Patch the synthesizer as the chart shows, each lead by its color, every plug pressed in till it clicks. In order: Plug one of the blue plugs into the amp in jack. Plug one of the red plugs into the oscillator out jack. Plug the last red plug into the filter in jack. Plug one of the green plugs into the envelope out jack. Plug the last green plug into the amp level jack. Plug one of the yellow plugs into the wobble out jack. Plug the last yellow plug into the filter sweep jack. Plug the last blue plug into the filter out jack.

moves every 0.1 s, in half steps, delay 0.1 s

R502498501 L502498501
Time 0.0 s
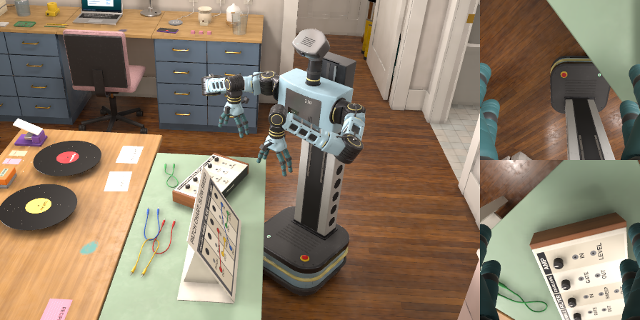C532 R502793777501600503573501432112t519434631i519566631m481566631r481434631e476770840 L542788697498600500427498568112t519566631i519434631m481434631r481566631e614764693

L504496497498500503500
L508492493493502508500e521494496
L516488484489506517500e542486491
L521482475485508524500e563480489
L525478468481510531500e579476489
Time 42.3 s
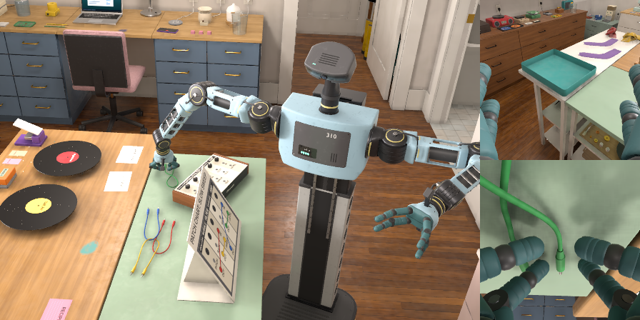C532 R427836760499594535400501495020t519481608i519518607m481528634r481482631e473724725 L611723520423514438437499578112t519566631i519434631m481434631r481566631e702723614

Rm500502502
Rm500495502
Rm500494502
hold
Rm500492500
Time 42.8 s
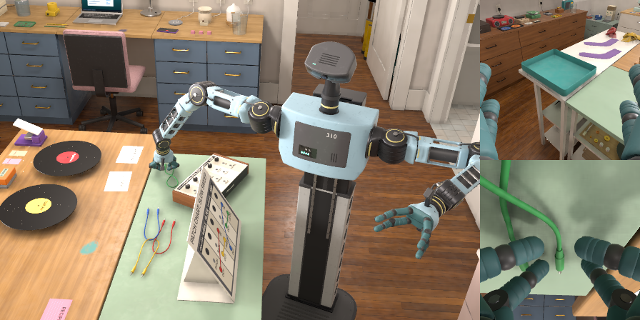C532 R426835759498594535400500495020t519481608i519518607m481528637r481482631e473724725 L611723520423514438437499578112t519566631i519434631m481434631r481566631e702723614

Rm500491499
Rm500490498
Rm500492498
R503496502m500494498
R504490500m500496498
R503488502m500499499
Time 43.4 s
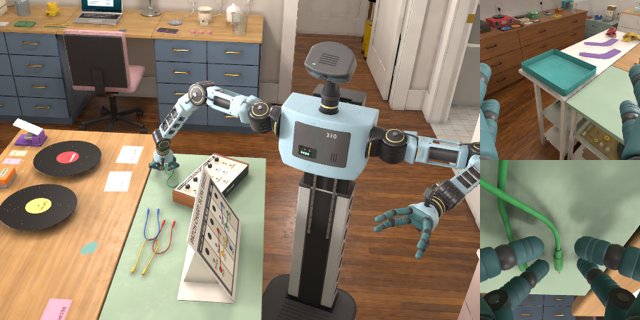C532 R426835759499594535400500495020t519481608i519518607m481522635r481482631e474724725 L611723520423514438437499578112t519566631i519434631m481434631r481566631e702723614

Rm500504499
Rm500506498
Rm500506498
hold
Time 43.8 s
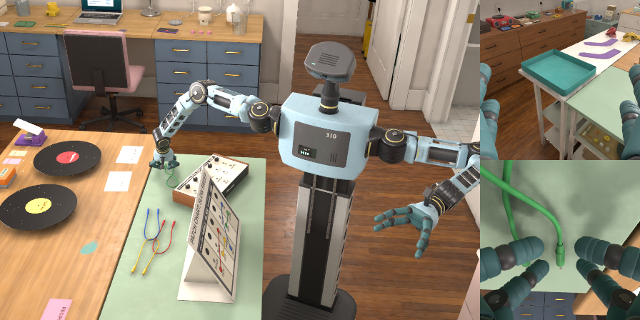C532 R427834760499594535400501495020t519481608i519518607m481525633r481482631e474723726 L611723520423514438437499578112t519566631i519434631m481434631r481566631e702723614

Rm500502498
hold
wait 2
Rm500491500
hold
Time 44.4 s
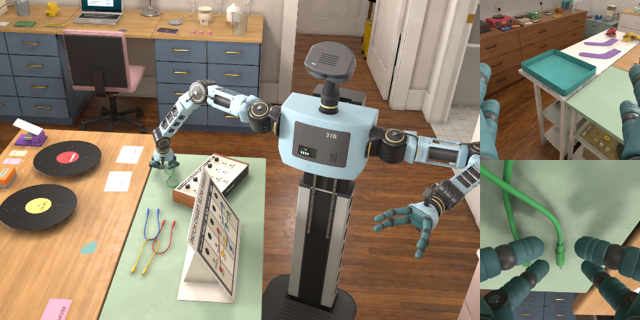C532 R426834760499594534400501495020t519481608i519518607m481528631r481482631e474723726 L611723520423514438437499578112t519566631i519434631m481434631r481566631e702723614

Rm500492500
hold
hold
hold
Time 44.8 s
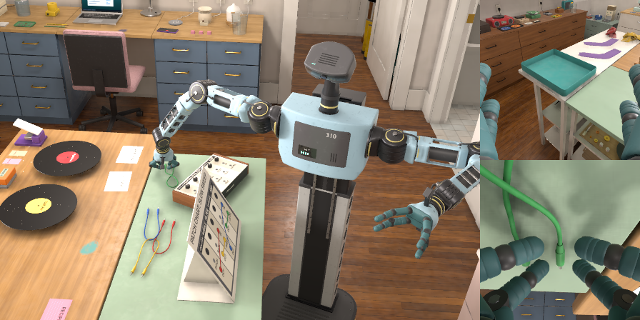C532 R426834760499594534400501495020t519481608i519518607m481519631r481482631e474723726 L610723520423514438437499578112t519566631i519434631m481434631r481566631e702723614

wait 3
R500502500
R501506498
R501510498
R501512498
hold
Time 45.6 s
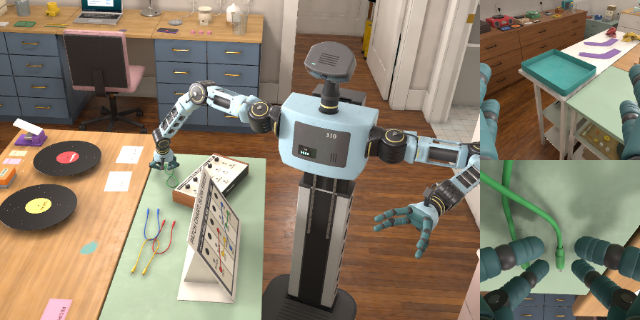C532 R426835759499594534400501495020t519481608i519518607m481518631r481482631e473724725 L610723520423514438437499578112t519566631i519434631m481434631r481566631e702723614

hold
R502502501
hold
R502500501
hold
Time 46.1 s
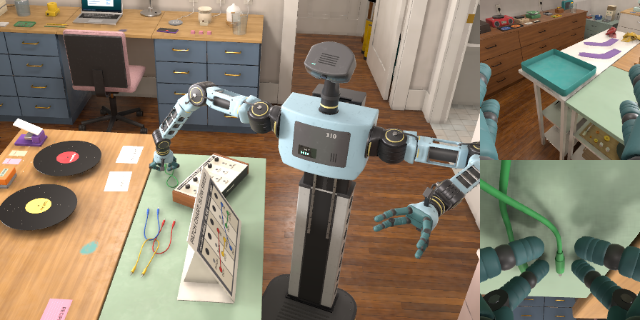C532 R426836759499594534400501495020t519481608i519518607m481518631r481482631e473725724 L610723520423514438437499578112t519566631i519434631m481434631r481566631e702723614

Rm500493500r500507500
Rm500494501r500506501
Rm500493501r500507501
Rm500494500r500506500
Rm500492499
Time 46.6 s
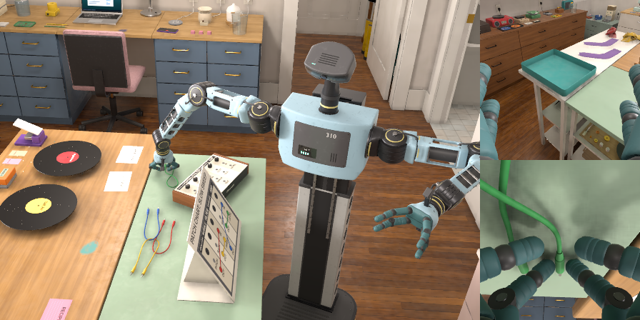C532 R426836759499594534400501495020t519481608i519518607m481511632r481489632e473725724 L611723520423514438437499578112t519566631i519434631m481434631r481566631e702723614

Rm500490498
Rm500490497r500504499
Rm500490496r500506498
Rm500492496r500509496
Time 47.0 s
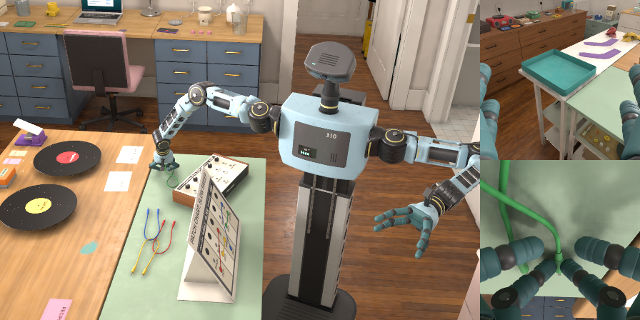C532 R426836759499594535400501495020t519481608i519518607m481507632r481489632e473725724 L611723520423514438437499578112t519566631i519434631m481434631r481566631e702723614

Rm500494497r500511496
Rm500497497r500512495
Rm500498498r500513495
hold
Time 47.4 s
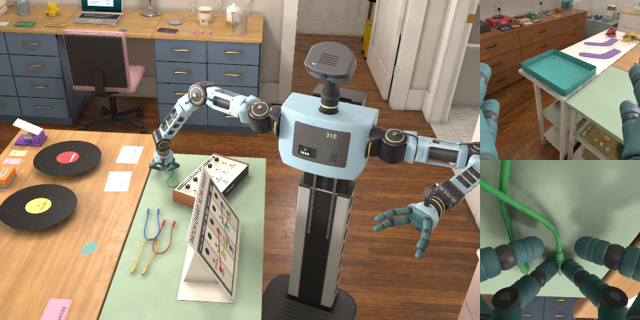C532 R427836759499594535400501495020t519481608i519518607m481510631r481492631e473725724 L611723520423514438437499578112t519566631i519434631m481434631r481566631e702723614

hold
hold
R500494500
R500486500
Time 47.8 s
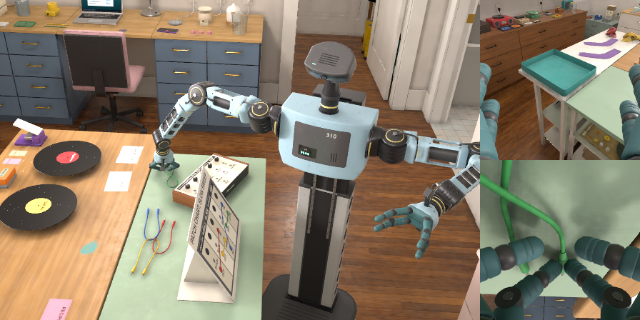C532 R427836759499594535400501495020t519481608i519518607m481511632r481495631e473725724 L611723520423514438437499578112t519566631i519434631m481434631r481566631e702723614

R502480501
R502478501m500496500r500491503
Rm500498500r500492502
R502490501r500495502
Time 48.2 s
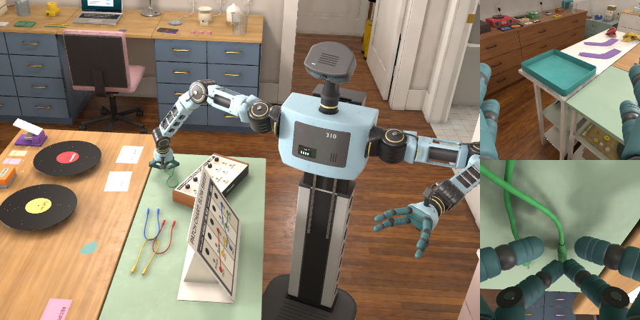C532 R427833759499594534400501495020t519481608i519518607m481508631r481493631e474722726 L610723520423514438437499578112t519566631i519434631m481434631r481566631e702723614

Rr500499500
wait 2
Rm500506500r500494500
Rm500506499r500494499
Rm500506500r500493500
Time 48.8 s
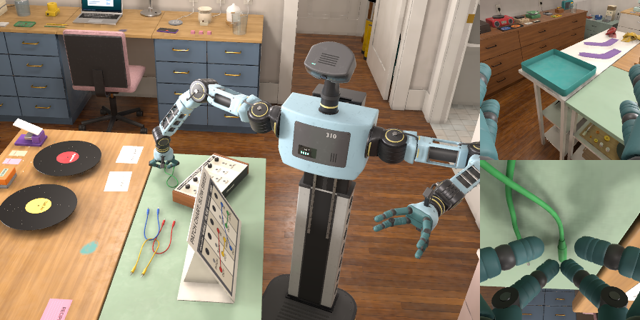C532 R427833759499594534400501495020t519481608i519518607m481510631r481489631e475722726 L610723520423514438437499578112t519566631i519434631m481434631r481566631e702723614

Rm500508500r500492500
hold
hold
hold
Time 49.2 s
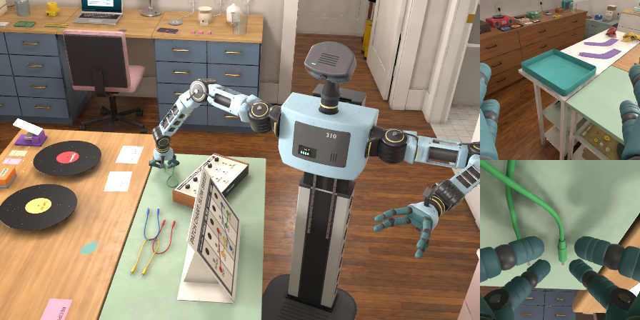C532 R427833759499594534400501495020t519481608i519518607m481518631r481481631e475722726 L610723520423514438437499578112t519566631i519434631m481434631r481566631e702723614

hold
hold
R500486496
R498470492
R494446485
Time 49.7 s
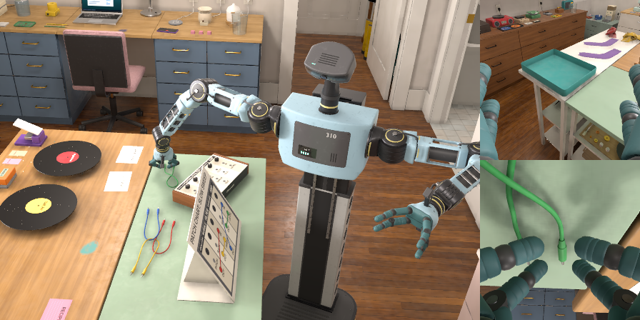C532 R426831759499594535400501495020t519481608i519518607m481519631r481480631e475721727 L610723520423514438437499578112t519566631i519434631m481434631r481566631e702723614

R491428479
R489414475
R489410475
R489418478
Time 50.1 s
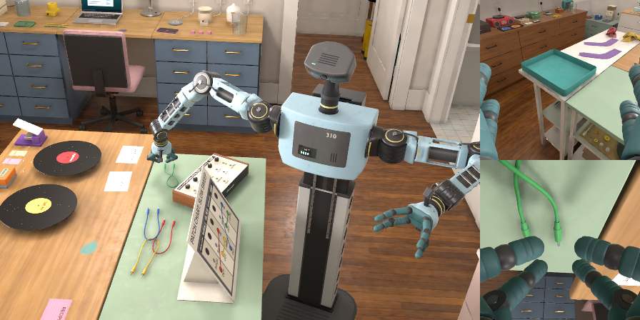C532 R425820756499594535400501495020t519481608i519518607m481519631r481480631e479713729 L611723520423514438437499578112t519566631i519434631m481434631r481566631e702723614

R492434482
R495458488
R498478492
hold
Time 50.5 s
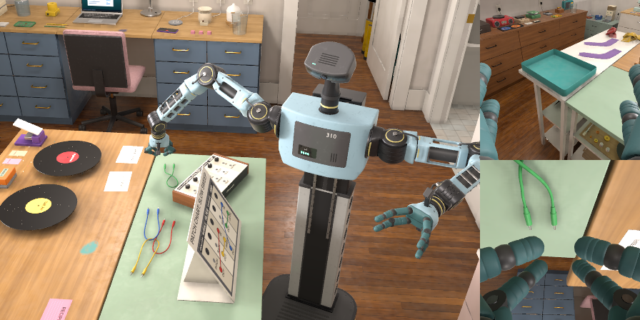C532 R424812753499594535400501495020t519481608i519518607m481519631r481480631e482709731 L611723520423514438437499578112t519566631i519434631m481434631r481566631e702723614

hold
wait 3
R496498503503496504500
R488496505506490506500
R477494505512480511500
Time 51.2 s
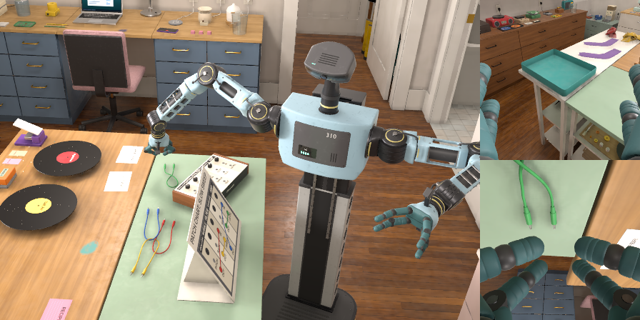C532 R423811753498594535400500494020t519481608i519518607m481519631r481480631e482708731 L611723520423514438437499578112t519566631i519434631m481434631r481566631e702723614

R461492504516468516500
R450490495518456521500
R440490480517444523500
R437492461514432524500
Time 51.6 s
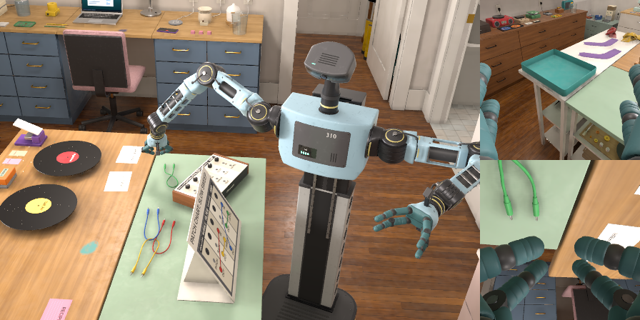C532 R417810754485590541403494478020t519481608i519518607m481519631r481480631e481707729 L610723520423514438437499578112t519566631i519434631m481434631r481566631e702723614

R438498434511420522500e488480480
R443504409505406519500e488480477
R446504390501394514500e488484480
R450500383501384510500e495490488
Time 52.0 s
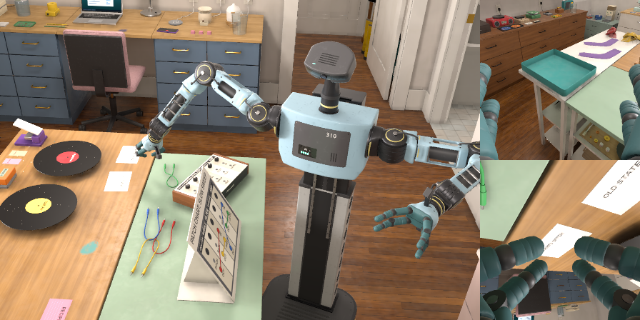C532 R406809744458584534422486440020t519481608i519518607m481519631r481480631e479704726 L611722520423514438437499578112t519566631i519434631m481434631r481566631e702722614

R459496379504376505500
R478498378510370499500
R505506384515364490500
R534516398521362482500e503504506
